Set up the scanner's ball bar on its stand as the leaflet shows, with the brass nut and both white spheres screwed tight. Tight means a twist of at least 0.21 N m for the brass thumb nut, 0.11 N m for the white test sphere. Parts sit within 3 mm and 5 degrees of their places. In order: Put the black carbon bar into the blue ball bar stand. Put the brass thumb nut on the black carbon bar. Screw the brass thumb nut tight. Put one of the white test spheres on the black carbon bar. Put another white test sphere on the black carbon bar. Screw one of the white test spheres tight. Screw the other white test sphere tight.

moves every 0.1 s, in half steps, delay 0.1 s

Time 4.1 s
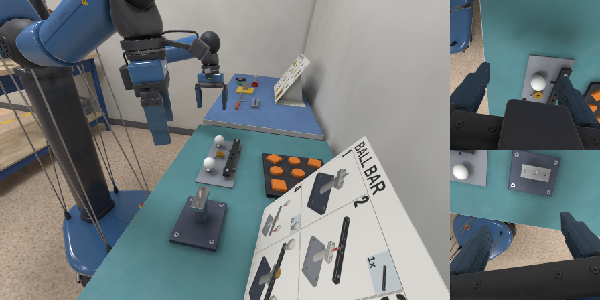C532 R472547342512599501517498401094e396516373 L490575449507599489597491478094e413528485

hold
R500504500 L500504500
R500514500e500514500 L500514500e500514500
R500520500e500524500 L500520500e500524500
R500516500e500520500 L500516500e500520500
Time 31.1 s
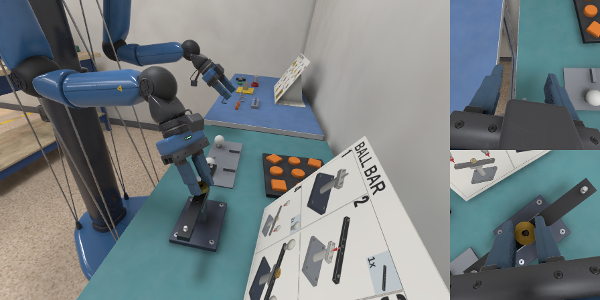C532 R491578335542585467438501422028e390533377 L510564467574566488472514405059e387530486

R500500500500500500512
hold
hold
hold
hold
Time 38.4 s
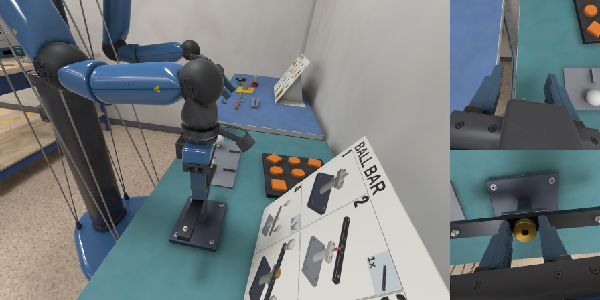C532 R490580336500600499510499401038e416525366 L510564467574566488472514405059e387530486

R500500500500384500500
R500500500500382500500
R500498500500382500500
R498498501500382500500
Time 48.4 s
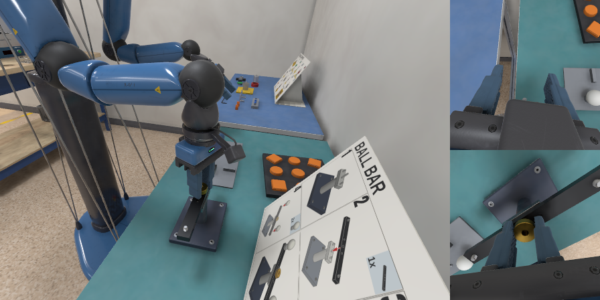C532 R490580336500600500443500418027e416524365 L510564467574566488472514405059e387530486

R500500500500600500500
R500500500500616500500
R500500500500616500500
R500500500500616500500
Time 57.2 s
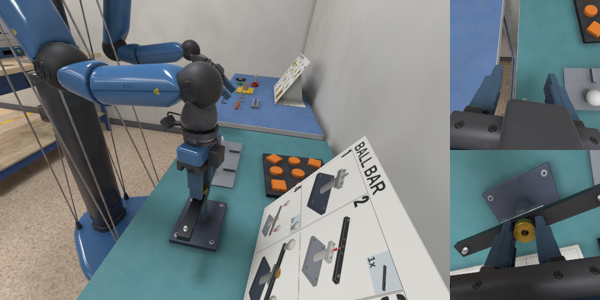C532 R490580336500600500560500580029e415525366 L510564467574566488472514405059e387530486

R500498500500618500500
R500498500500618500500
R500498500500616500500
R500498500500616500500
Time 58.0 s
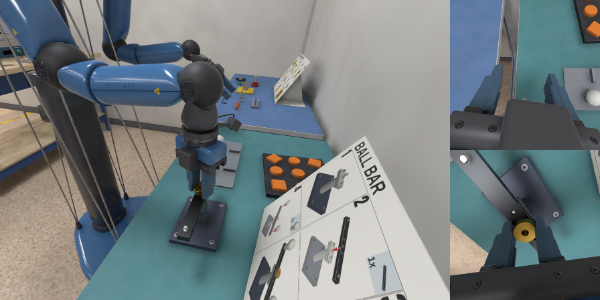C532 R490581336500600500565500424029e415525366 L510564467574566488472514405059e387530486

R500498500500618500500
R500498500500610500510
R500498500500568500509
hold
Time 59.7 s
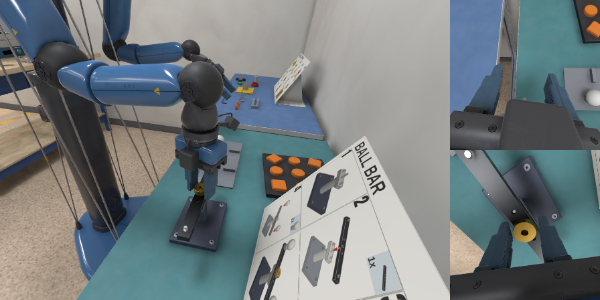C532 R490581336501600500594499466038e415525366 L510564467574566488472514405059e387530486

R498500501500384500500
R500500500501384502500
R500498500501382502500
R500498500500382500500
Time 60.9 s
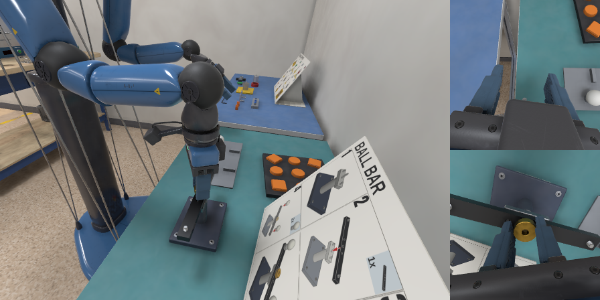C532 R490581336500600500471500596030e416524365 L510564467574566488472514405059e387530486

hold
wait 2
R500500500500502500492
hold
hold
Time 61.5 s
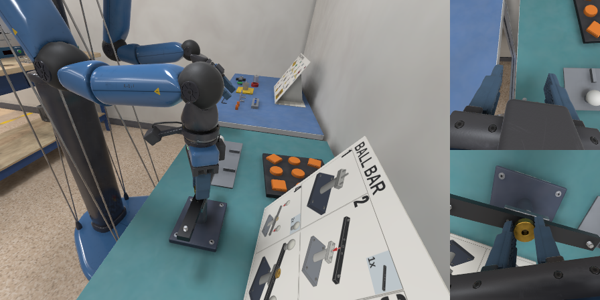C532 R490581336500600500471500596027e416524365 L510564467574566488472514405059e387530486

R500500500500546500500
R500500500500592500500
R500500500500606500500
R500500500500606500500
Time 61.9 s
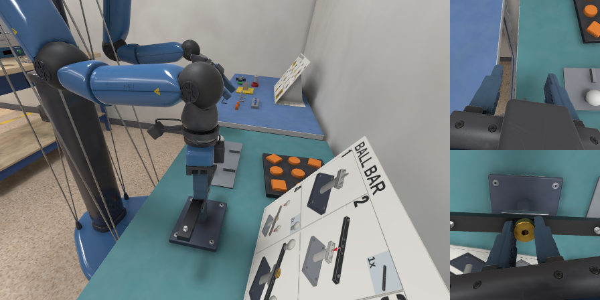C532 R490581336500600500516500599027e416525365 L510564467574566488472514405059e387530486

R500498500500608500500
R500498500500608500500
R500498500500608500500
R500498500500608500500
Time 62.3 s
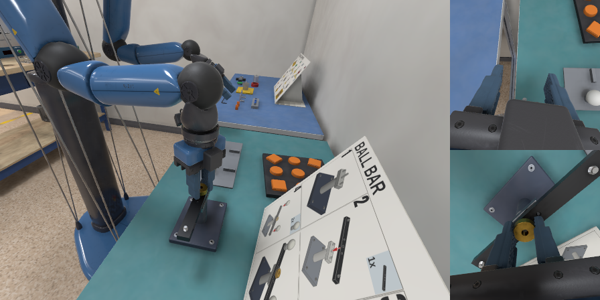C532 R490581336500600500583500556027e415525366 L510564467574566488472514405059e387530486

R500498500500608500500
R500498500500608500500
R500498500500608500500
R500498500500608500500
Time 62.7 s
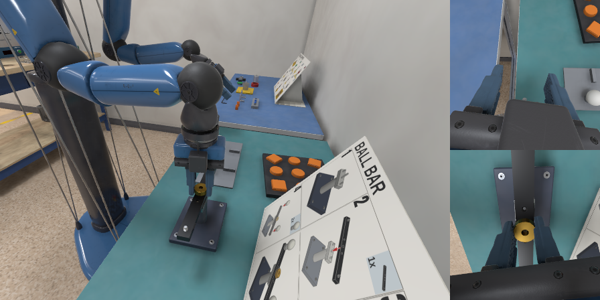C532 R490581336500600500597500477027e415525366 L510564467574566488472514405059e387530486

R500498500500610500500
R500498500500612500500
R500500500500612500500
R500500500500604500492
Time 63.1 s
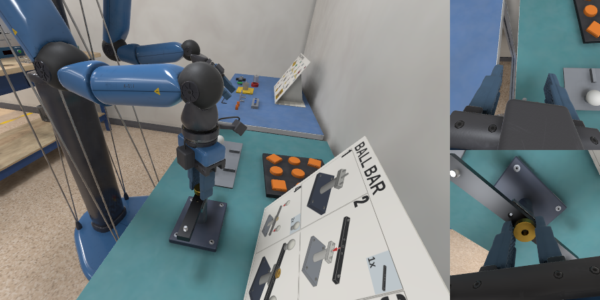C532 R490581336500600500550500413030e416525365 L510564467574566488472514405059e387530486

R500500500500564500492
R499500498500522500500
hold
R499500498500502500492
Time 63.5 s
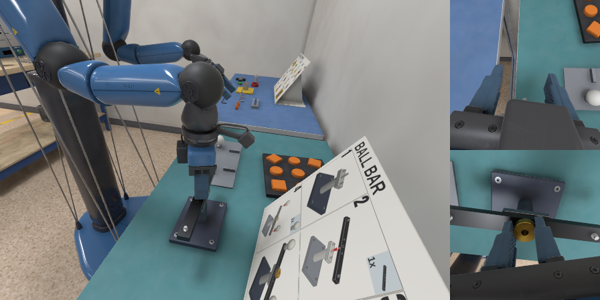C532 R490581336500600500514500401028e416524365 L510564467574566488472514405059e387530486

hold
hold
R500500500500532500500
R500500500500556500500
R500500500498542501500
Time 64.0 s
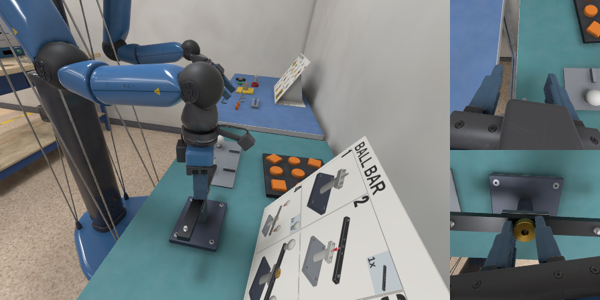C532 R490581336500600500493500400030e416524365 L510564467574566488472514405059e387530486

hold
R499500498500504500500
hold
R499500498500502500513
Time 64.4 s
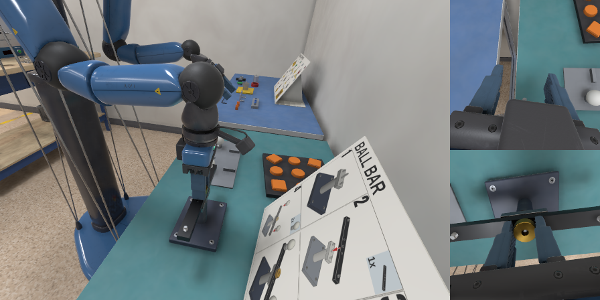C532 R490581336500600500487500401029e416524365 L510564467574566488472514405059e387530486

hold
hold
hold
hold
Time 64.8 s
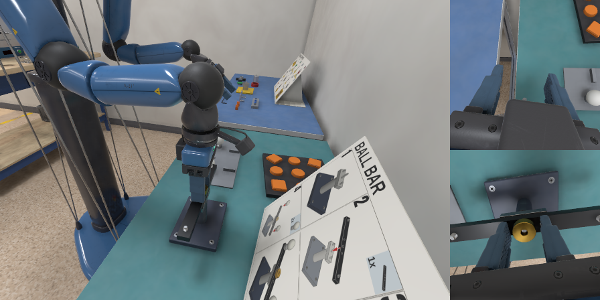C532 R490581335500600500486500401042e416524365 L510564467574566488472514405059e387530486

hold
R499486503499500498516 L498504494501500504500
R499472504499498498500 L497510484501500508500
R500460513500482500500 L494518468499498517500
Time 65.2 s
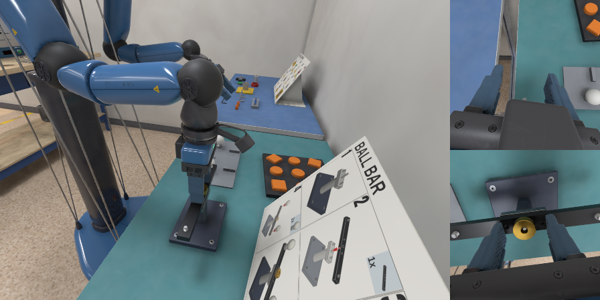C532 R490578336501600499487499401058e415525366 L509565465572569488471514405059e389530487

R502456525501460502500 L490526455498496528500
R501472542501434502500 L489534440500494538500
R501490554500414500500 L485542427501494544500
R501500561500406500500 L483544419501492548500
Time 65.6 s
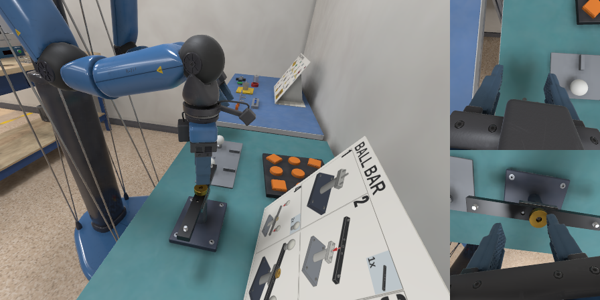C532 R490571344500600499533499406058e415526369 L506573452552585491473507404059e402533487

R501502561500404500500 L480544418501492550500
R501500561500404500500 L480542418503492549500
R501500561501406502500 L479540423503492549500
R499500561503406501500 L483532434503492541500
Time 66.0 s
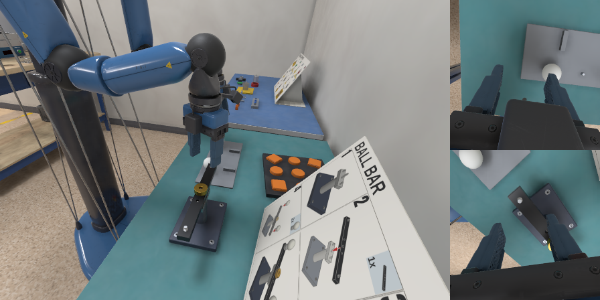C532 R491572358500600499588499452058e413527374 L501583435518598497478501402059e423534477

R499500561502404499500 L485524448502494533500
R499500561500404500500 L489516466501496523500
R501500561500404500500 L493508479500498513500
R500506559500404500500
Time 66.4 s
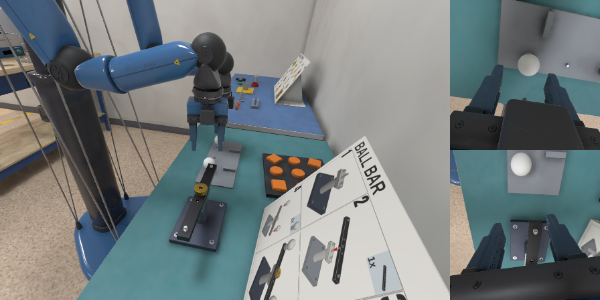C532 R491572371500600500597500524058e412527378 L499587426501600500481500402059e432532471

R499516555500404500500 L499500498501500502500
R500534546501404502500
R500548540501406502500
R500552534502416499500
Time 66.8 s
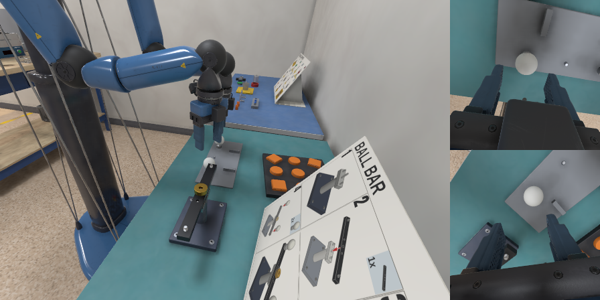C532 R491579382500600500556501583058e412528381 L499587426500600500481500402059e432532470

R500546525502430499500
R499532517500452500500
R499518511500470500500
R500508506
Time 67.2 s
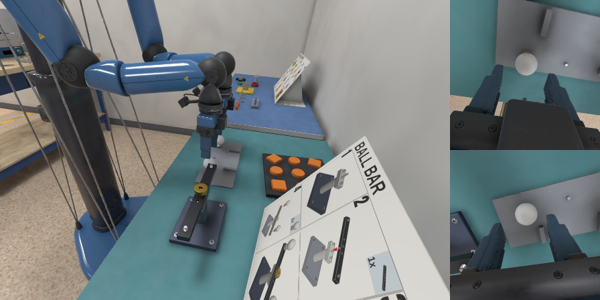C532 R491587386500600500520500598058e412528383 L499587426500600500481500402059e432532470

hold
R500500500500500500500
hold
R500502500 L500502500
R499512498 L499514498
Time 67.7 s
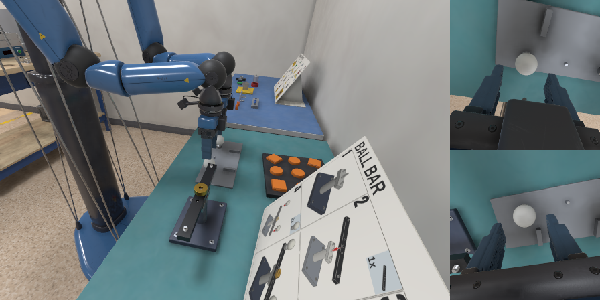C532 R491587387499600500518500598058e412528383 L499587426500600500481500402059e432532470

R499528498 L499530496
R499544498 L499546496
R501552497 L501552497
R502546499 L502546499
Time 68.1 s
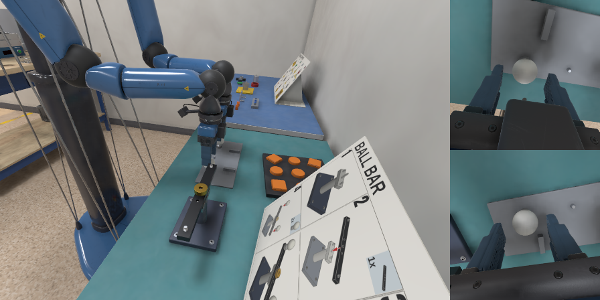C532 R491596386499600500519500598058e413527382 L499596425500600500481500402059e433532470

R500534500 L500534500
R498518501 L500518500
hold
hold
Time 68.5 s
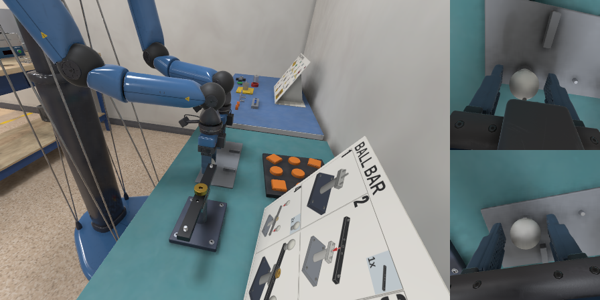C532 R492601386499600500519500598058e413527382 L499601425500600500481500402059e433532470

R500500500500500500492 L498500501500500500460
L498500501500500500460
R500500500500500500492 L500500500500500500460
hold
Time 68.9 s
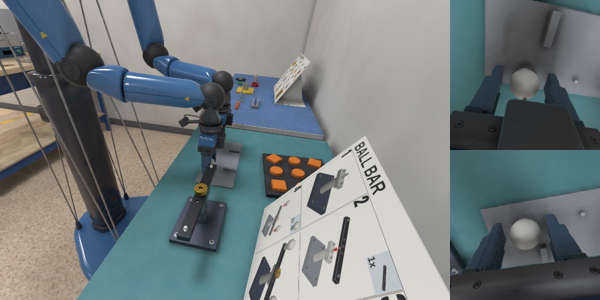C532 R492601386499600500519500598051e413527383 L499601425500600500481500402050e433532470

R500498500500500500492 L500500500500500500460
R500498500 L500498500500500500462
hold
R498500501500500500492
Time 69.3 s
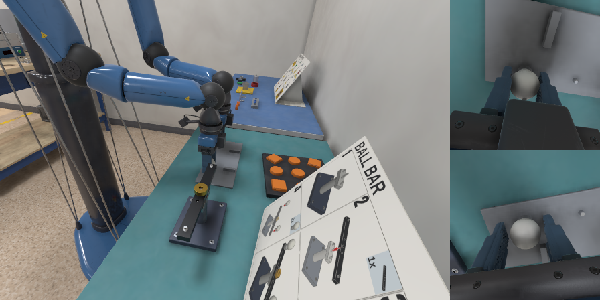C532 R492601386499600500519500598046e413527383 L499601425500600500481500402036e433532470

R498500501500500500492
R500500500500500500492
R500500500500500500492
hold
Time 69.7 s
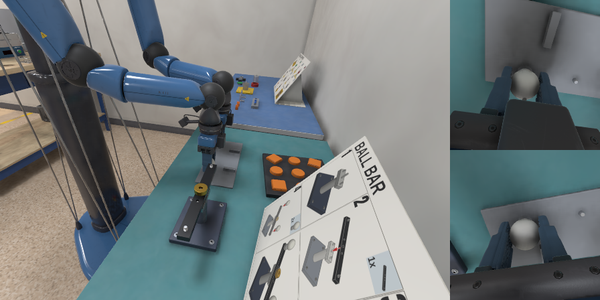C532 R491601386499600500519500598037e413527383 L499601425500600500481500402036e433532470

R500498500499500498492
hold
hold
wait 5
R500486500 L498492501
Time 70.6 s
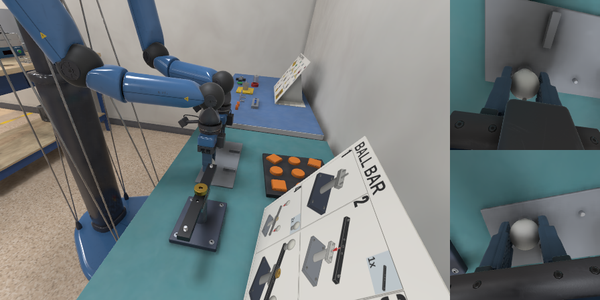C532 R492601386500600500519500598037e413527383 L499601425500600500481500402036e433532470

R500470500500496500500 L498484501
R498454494500482500500 L500482500
R497440484501466502500 L499480498500496500500
R497420476501446502500 L499462490500486500500
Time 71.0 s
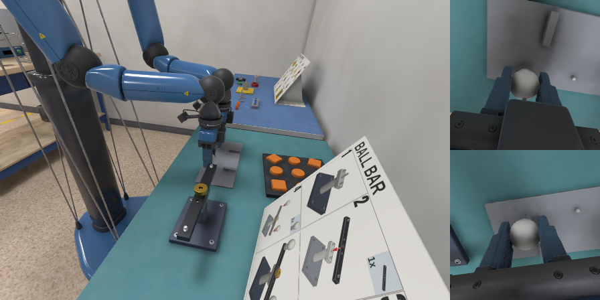C532 R491593385500600500509500600037e412528382 L499598425500600500482500402036e433532470

R496404468500428500500 L497442478500472500500
R494402456500416500500 L495418466500454500500
R493410439501408502500 L494404456500440500500
R494440416499406503500 L492404444500430500500
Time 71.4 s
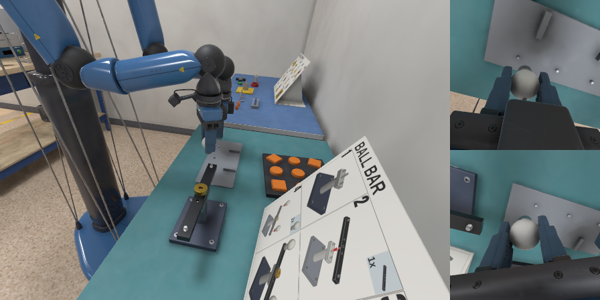C532 R490573377500600501454500589037e412528379 L498584420500600500509500400036e435531467

R494474397498408501500 L493414433500422500500
R494492389500410500500 L495440413500414500500
R494496384500410500500 L498470396498408501500
R496498382499410498500 L498490387498406501500
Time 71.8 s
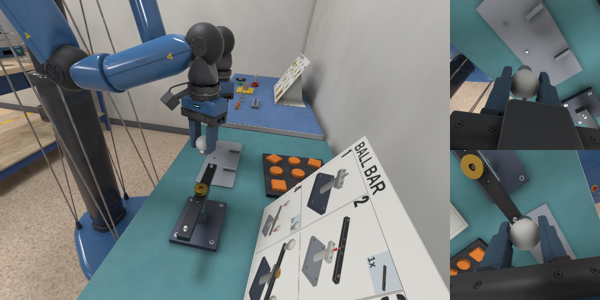C532 R488568355499600501408499538037e413526371 L496568403501600500565500424036e441527455

R495500380497408499500 L498496381498404501500
R493498380497408499500 L498498381500404500500
R493498385498410501500 L497498385499406498500
R495498399498422501500 L497498400497418499500
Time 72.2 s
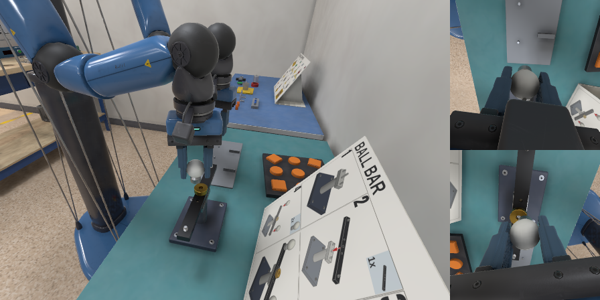C532 R487568328500600500405500470037e416523361 L495568377500600501599500487036e448516438

R495498418500436500500 L497498419497434499500
R497498444499454498500 L499498446497452499500
R498498467497472499500 L500498468497470499500
R500496485498486501500 L500498485498486501500
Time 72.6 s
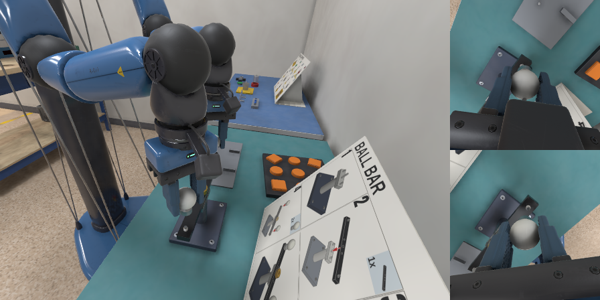C532 R485568312500600500426500433037e418520355 L495568361500600500595500531036e450508428

L499498498500496500500
L501498502
hold
R498500501 L500500500
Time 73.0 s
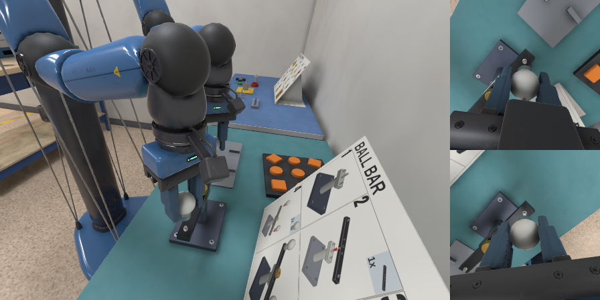C532 R485568311500600500429499430037e419520354 L495567360500600500594500535036e451507427

R498510501 L498510501
R499522503 L498522501
R499528503 L499528503
R499528503 L500528500
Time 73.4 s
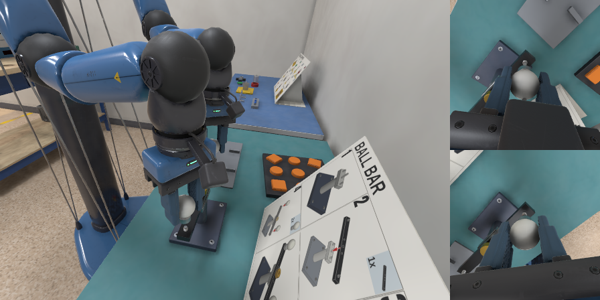C532 R485571311499600500429499430037e418520354 L494571360500600500594500535036e451507427

R499518503 L500518500
hold
hold
hold
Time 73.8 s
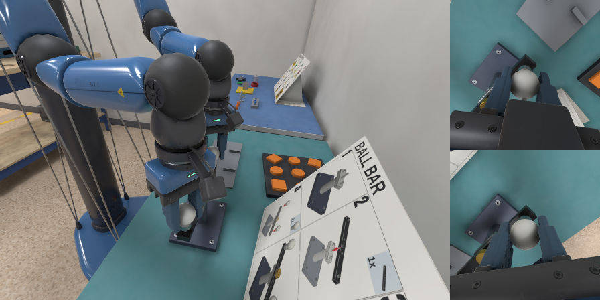C532 R485575311500600500428499430037e418521355 L494574360500600500594500535036e451506427

hold
R500504500 L499502503
R502508499 L499506503
R502506499 L499508503
L500508500
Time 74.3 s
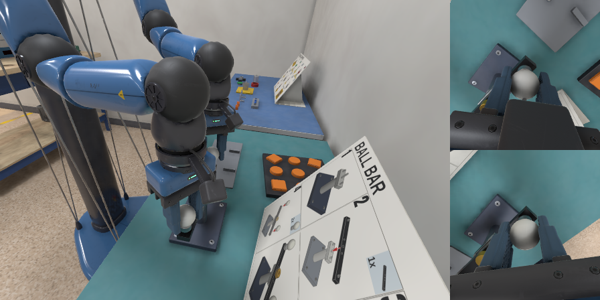C532 R485576311499600500428499430037e418520355 L494576360500600500594500535036e451507427

R500500500
hold
hold
R500500500500550500500 L498502501500550500500
R500500500500600500500 L498502501500600500500
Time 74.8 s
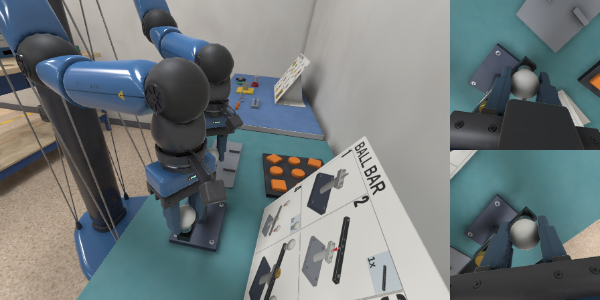C532 R485576311499600500425499434037e418520354 L494576360500600500595500530036e451506427

R500500500500616500500 L498502501500616500500
R500500500500616500500 L498502501500618500500
R500500500500618500500 L498502501500620500500
R500500500500618500500 L498502501500618500500
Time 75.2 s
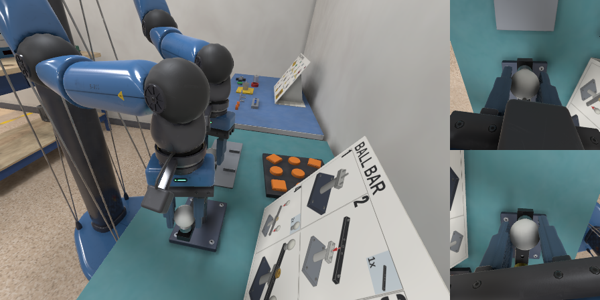C532 R485576311499600500401499516037e418520354 L494576360500600500584499445036e451507427

R500500500500618500500 L498502501500616500500
R500500500500618500500 L498502501500618500500
R500500500500616500500 L498502501500618500500
R502500499500616500500 L498502501500616500500
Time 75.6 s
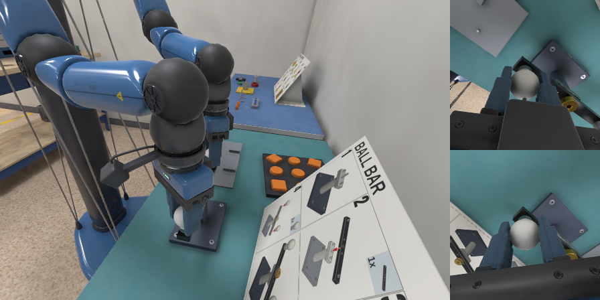C532 R485576311500600501451499587037e418520354 L494576360500600500509499400036e451507427

R502500499500618500500 L498502501500618500500
R502500499500618500500 L498502501500618500500
R502500499500618500500 L498502501500616500500
R502500499500618500500 L499502503500618500500
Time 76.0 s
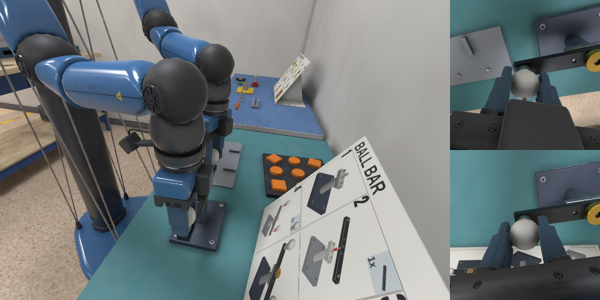C532 R485576311500600501538499593037e418520354 L494576360500600499428500430036e451506427

R502500499500616500500 L499502503500618500500
R502500499500616500500 L499502503502618499500
R501500497500618500500 L499502503502618499500
R501500497500618500500 L499502503500618500500
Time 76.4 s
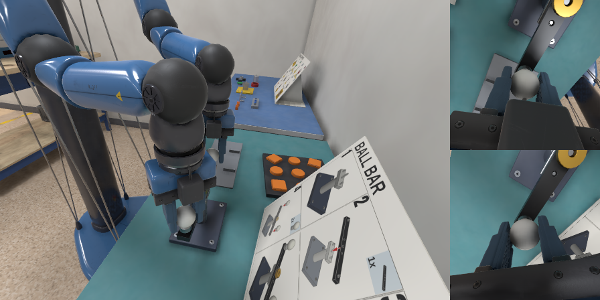C532 R485576311500600500596499529037e418521355 L494576360500600500401500513036e451506427

R499500498500618500500 L499502503500618500500
R499500498500618500500 L499502503502616499500
R499500498500618500500 L499502503502616499500
R499500498500618500500 L499502503500618500500
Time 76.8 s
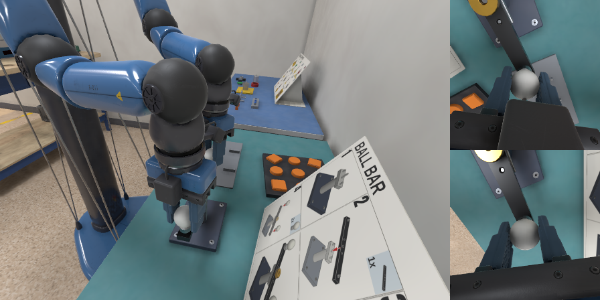C532 R485576311501600500582499443037e418521355 L494576360500600500448500586036e451506426

R500500500500618500500 L501502502500618500500
R500500500500616500500 L501502502500618500500
R500500500500616500500 L501502502500618500500
R500500500500610500510 L501504502500610500510
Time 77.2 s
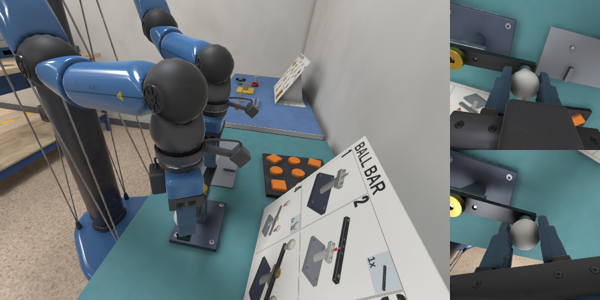C532 R485576311500600499507499400037e418521355 L494576360500600500535500594036e451506427

R500500500500570500500 L500502500500568500500
hold
L500500500
hold
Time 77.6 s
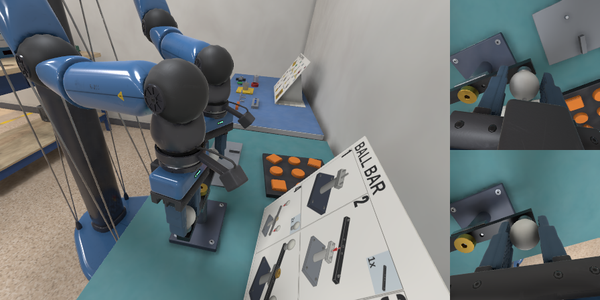C532 R485576311500600499465499406047e418521355 L494577360500600500570500572046e451506427

hold
hold
hold
R500500500500450500500 L500500500500452500500
R500500500500400500500 L500500500500402500500
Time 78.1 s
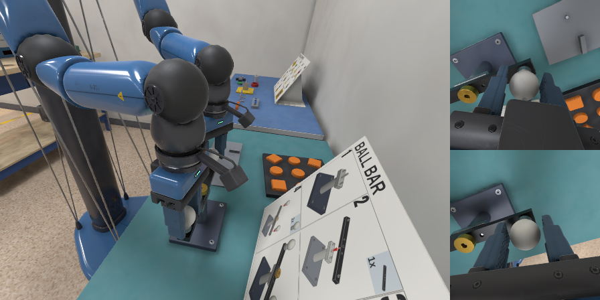C532 R485576311500600499480499402047e418521355 L494577361500600500558500581046e451506427

R500500500500384500500 L500500500500384500500
R498500501500384500500 L500498500500382500500
R498500501500384500500 L500498500500382500500
R500498500500382500500 L500498500500382500500
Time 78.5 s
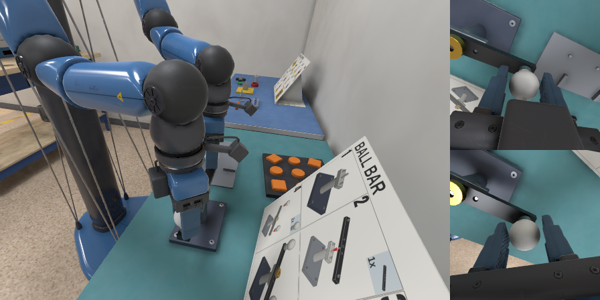C532 R485576311501600500563499423047e418521355 L494577360500600500473500596046e451506427

R500498500500382500500 L498500501500382500500
R500500500500382500500 L498500501500382500500
R500500500500382500500 L500500500500382500500
R500498500500384500500 L500498500500384500500
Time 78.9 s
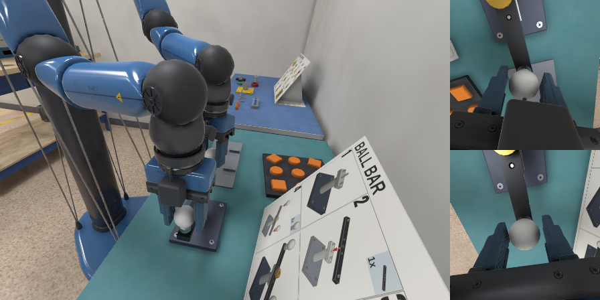C532 R485576311501600500600499502047e418521355 L494577360500600500408500539046e451506427

R498498501500382500500 L500498500500384500500
R498500501500382500500 L498500501500382500500
R501500502498382501500 L498500501500382500500
R500498500498382501500 L500500500500382500500
